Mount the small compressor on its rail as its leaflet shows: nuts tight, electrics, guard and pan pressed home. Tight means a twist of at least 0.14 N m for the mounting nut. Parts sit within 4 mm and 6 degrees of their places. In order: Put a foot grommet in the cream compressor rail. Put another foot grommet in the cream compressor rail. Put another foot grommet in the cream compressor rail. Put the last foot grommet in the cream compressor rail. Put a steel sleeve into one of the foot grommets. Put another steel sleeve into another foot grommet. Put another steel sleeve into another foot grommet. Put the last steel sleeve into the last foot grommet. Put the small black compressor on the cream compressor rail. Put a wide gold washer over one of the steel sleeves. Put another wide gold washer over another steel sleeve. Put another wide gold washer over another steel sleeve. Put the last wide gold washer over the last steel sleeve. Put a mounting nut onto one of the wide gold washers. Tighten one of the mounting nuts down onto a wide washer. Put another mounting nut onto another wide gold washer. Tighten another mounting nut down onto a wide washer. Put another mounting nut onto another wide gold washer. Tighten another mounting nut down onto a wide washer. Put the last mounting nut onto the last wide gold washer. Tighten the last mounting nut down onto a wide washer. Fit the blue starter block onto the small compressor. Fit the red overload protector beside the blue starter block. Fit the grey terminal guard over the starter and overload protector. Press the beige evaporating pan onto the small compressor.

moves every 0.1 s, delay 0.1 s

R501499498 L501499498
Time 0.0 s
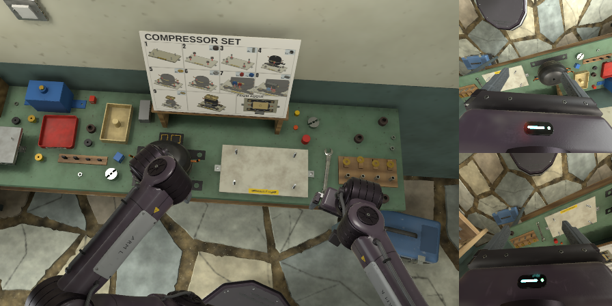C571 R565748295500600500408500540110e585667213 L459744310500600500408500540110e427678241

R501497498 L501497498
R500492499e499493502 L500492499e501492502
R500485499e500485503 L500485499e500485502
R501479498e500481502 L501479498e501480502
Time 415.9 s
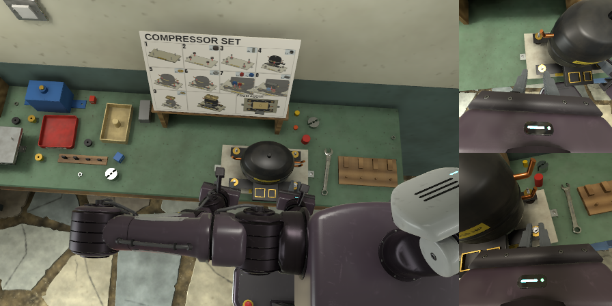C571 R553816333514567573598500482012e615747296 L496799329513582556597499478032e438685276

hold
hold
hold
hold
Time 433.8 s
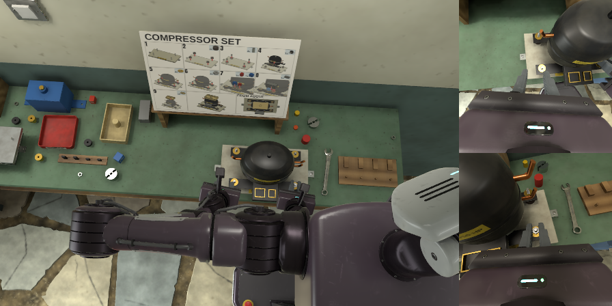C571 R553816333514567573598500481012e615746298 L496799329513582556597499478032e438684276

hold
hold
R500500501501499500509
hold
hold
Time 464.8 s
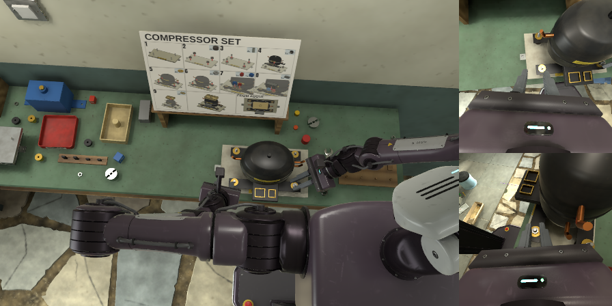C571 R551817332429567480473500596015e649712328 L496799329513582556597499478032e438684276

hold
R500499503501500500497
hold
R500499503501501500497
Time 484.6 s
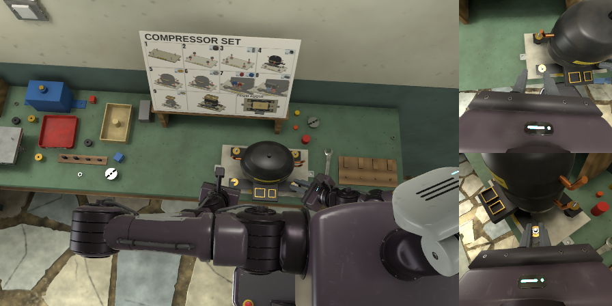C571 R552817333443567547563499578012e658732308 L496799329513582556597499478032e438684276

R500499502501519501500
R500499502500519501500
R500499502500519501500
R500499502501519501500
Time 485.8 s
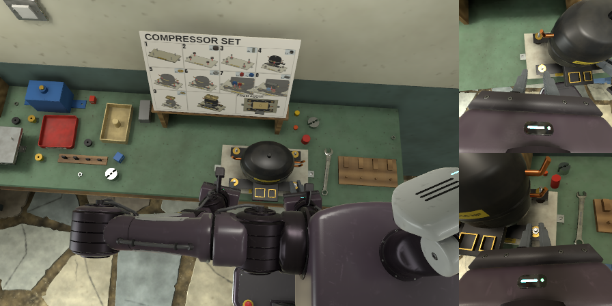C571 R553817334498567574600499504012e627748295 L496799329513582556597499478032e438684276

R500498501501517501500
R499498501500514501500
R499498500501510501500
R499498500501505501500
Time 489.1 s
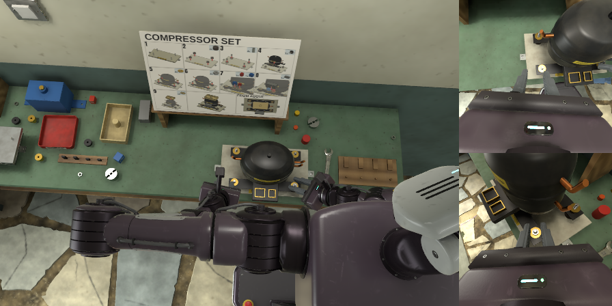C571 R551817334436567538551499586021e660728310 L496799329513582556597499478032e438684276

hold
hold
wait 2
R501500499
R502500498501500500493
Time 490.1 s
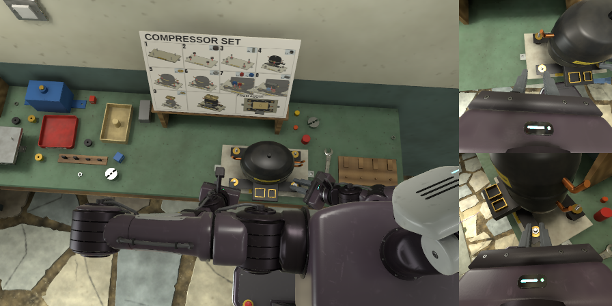C571 R552817333436567537549499587014e660728310 L496799329513582556597499478032e438684276

hold
R501499499500500501495
hold
R501500499500500500500
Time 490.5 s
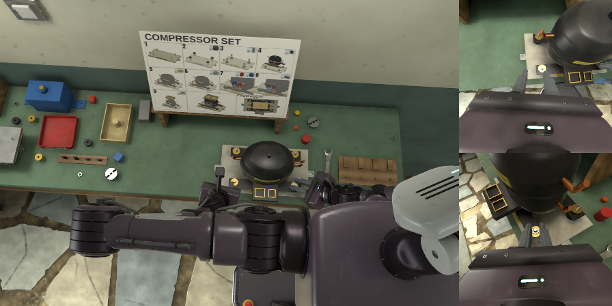C571 R551817333435567537549500587012e660728310 L496799329513582556597499478032e438684276

R501500499500500500495
hold
hold
R501500499500500500504
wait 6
R501500500500504499500
R501500500500508499500
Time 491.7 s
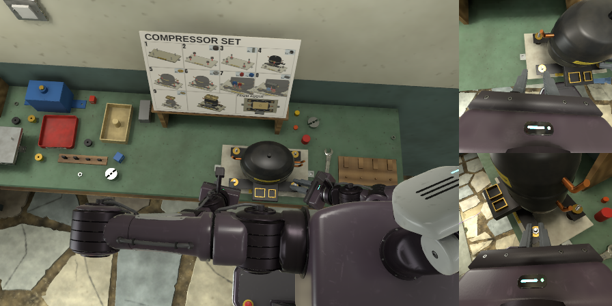C571 R551817333435567537549500587012e660728310 L496799329513582556597499478032e438684276

R502500500500512500500
R502500500500514501500
R501500500500514500500
R501500500500514500500
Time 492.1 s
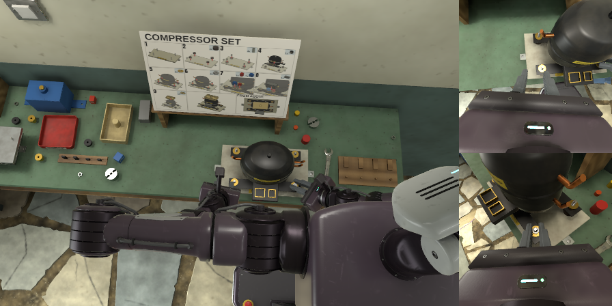C571 R552817333441567546561500579013e659731307 L496799329513582556597499478032e438684276

R501499500500513500500
R501499500500513500500
R501499500500513501500
R501499500501513501500
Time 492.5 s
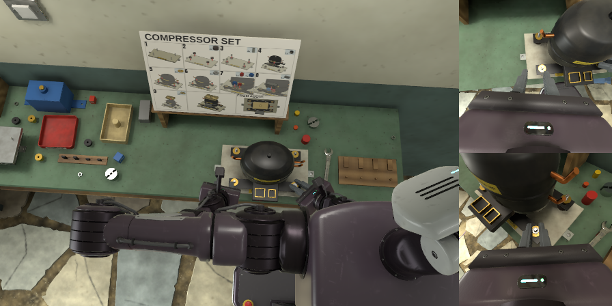C571 R552817333453567557577499563013e654737303 L496799329513582556597499478032e438684276

R501499499501513500500
R501499499500513500500
R501499500500512501500
R501499500500510501504
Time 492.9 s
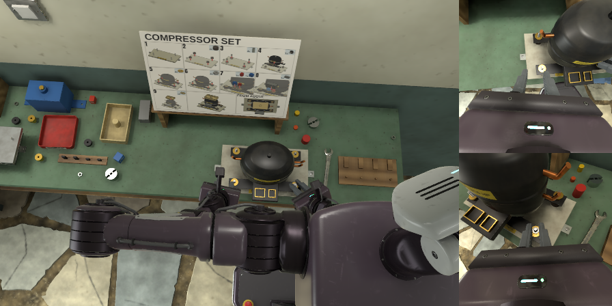C571 R552817333465567566588499548013e648742300 L496799329513582556597499478032e438684276

hold
hold
hold
hold
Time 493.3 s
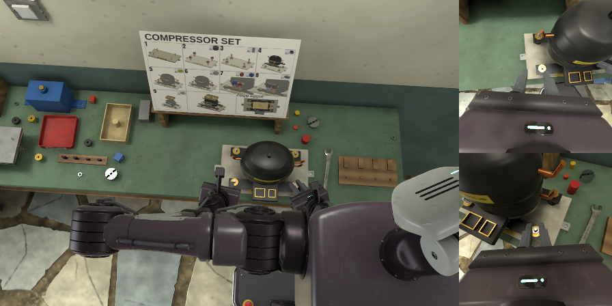C571 R552817333469567568591500542013e646743299 L496799329513582556597499478032e438684276

hold
R500499499500500500515
R500499499500500500508
R501500499
hold
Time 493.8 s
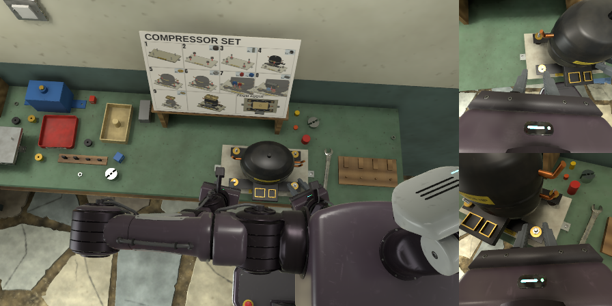C571 R552817334469567568591499542028e646743299 L496799329513582556597499478032e438684276

hold
hold
hold
hold
R500500499500498500500
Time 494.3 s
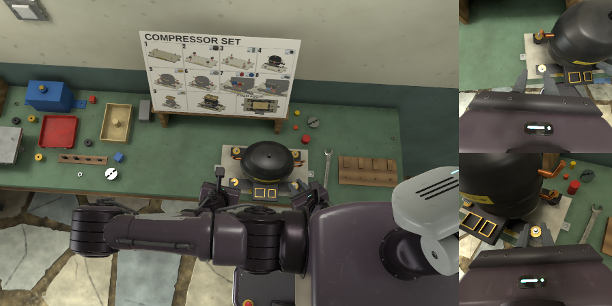C571 R552817334469567568591500542021e646743299 L496799329513582556597499478032e438684276

R500500498500493500500
R501500498500488500500
R501500499500485500500
R501500499500484500500e515486512
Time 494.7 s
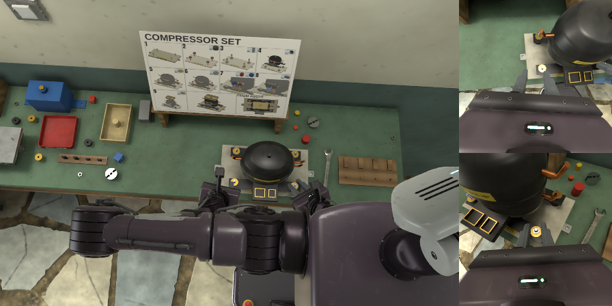C571 R552817333461567563584499554021e652739301 L496799329513582556597499478032e438684276

R500500498500486500500
R500500498500490500500
hold
hold
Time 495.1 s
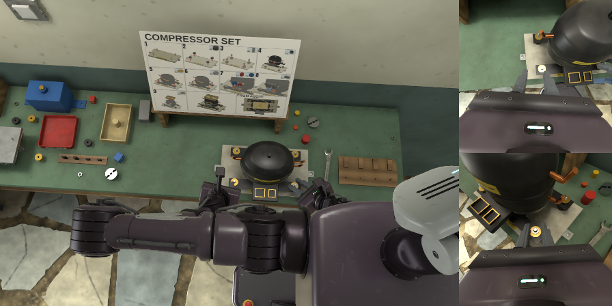C571 R552817333450567555574499567021e655736304 L496799329513582556597499478032e438684276

hold
hold
R501500499500500500479
hold
hold
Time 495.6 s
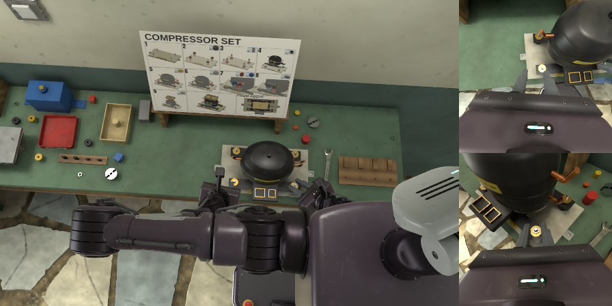C571 R552817333450567555574499568021e656735304 L496799329513582556597499478032e438684276

hold
hold
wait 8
R501500499500503500500
R501500499500506500500
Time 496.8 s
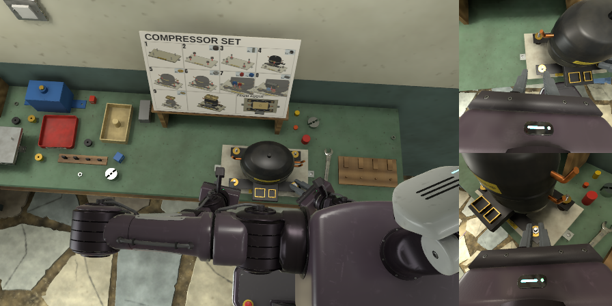C571 R552817333450567555574499567012e655736304 L496799329513582556597499478032e438684276

R501500499500508500500
R501500499500509500500
R501500499500510500500
R501500499500510500500
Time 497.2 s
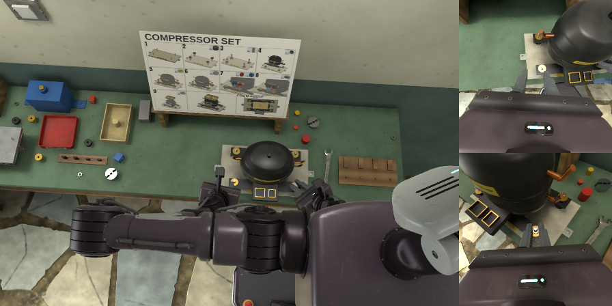C571 R552817333456567560580499560012e653738302 L496799329513582556597499478032e438684276

R501500499500509500500
R501500499500507500500
hold
hold
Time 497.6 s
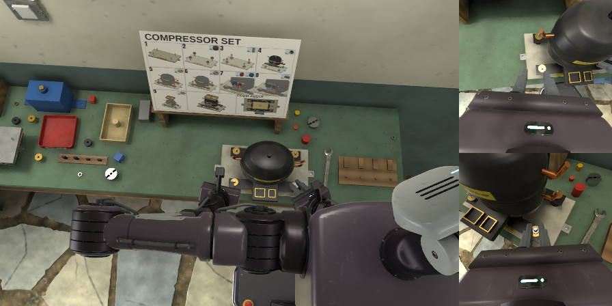C571 R552817333464567565587499549012e649741300 L496799329513582556597499478032e438684276

hold
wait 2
R500500499500501500500
hold
hold
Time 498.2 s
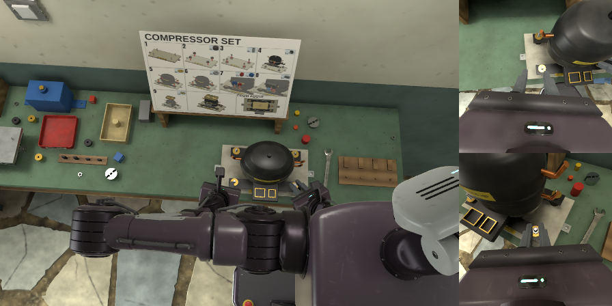C571 R552817333465567566588499548012e648741300 L496799329513582556597499478032e438684276

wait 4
R500500499500502500500
R500500499500505500500
R500500499500508500500
R500500499500510501500
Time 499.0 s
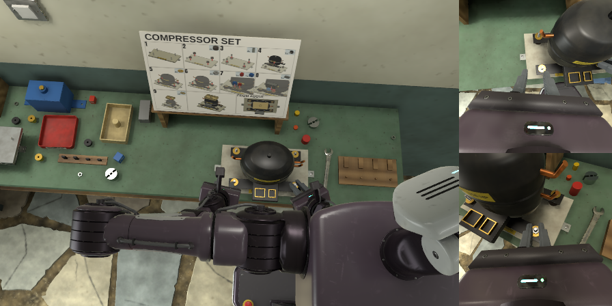C571 R552817333468567567590499544012e646743299 L496799329513582556597499478032e438684276

R500500499500510501500
R500500499500510501500
R500500499500510500500
R500500499500510500500
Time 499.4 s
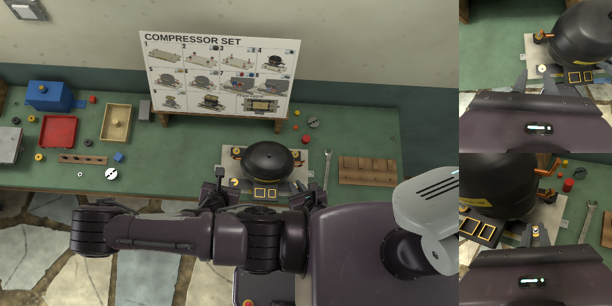C571 R553817334478566571595499530012e639745297 L496799329513582556597499478032e438684276

R500500499500508501500
R500500499499507501500
hold
hold
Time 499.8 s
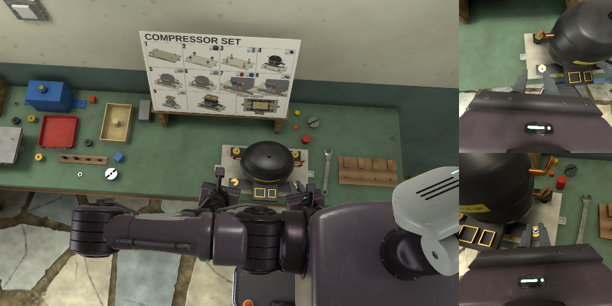C571 R553817334486567573598499519012e635747296 L496799329513582556597499478032e438684276

hold
hold
hold
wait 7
R500500499500504500500
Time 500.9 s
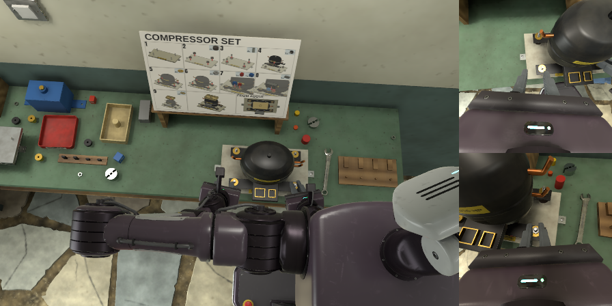C571 R553817334486567573598500519012e635747296 L496799329513582556597499478032e438684276

R500500499500508500500
R500500499500511500500
R501500499500514500500
R501500499500515501500
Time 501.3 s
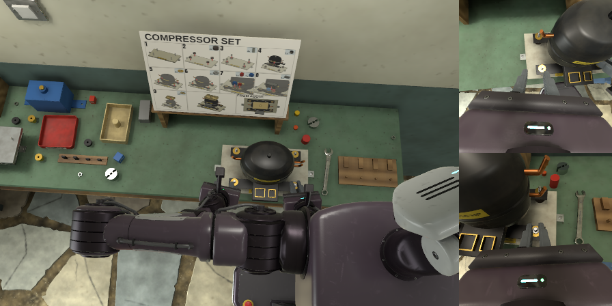C571 R553817334498567575600499504012e627748294 L496799329513582556597499478032e438684276

R500500499500515501500
R500500499500513501500
R500500499500511501500
hold
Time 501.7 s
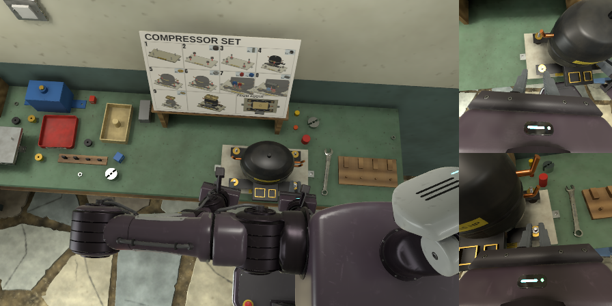C571 R553817333511566574599499486012e617749291 L496799329513582556597499478032e438684276

hold
hold
hold
hold
hold
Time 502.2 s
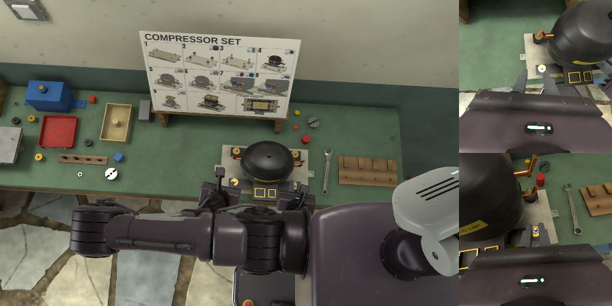C571 R553817333512566574599499484012e616749291 L496799329513582556597499478032e438684276

hold
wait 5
R500500499499501500514
R500500499499501500512
hold
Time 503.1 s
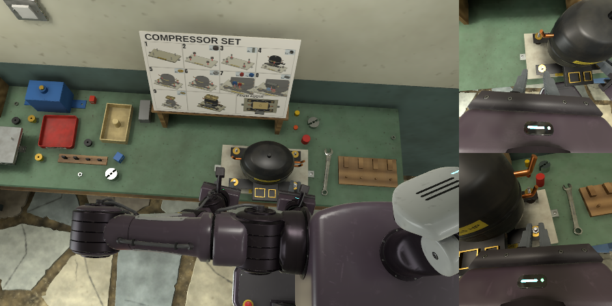C571 R553817333512567574599499484012e616749291 L496799329513582556597499478032e438684276

hold
hold
hold
hold
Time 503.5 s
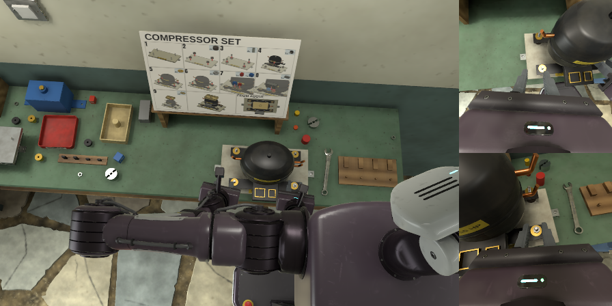C571 R553818333513567573599499484024e616749290 L496799329513582556597499478032e438684276

hold
hold
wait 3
Re500502495
Re501504490
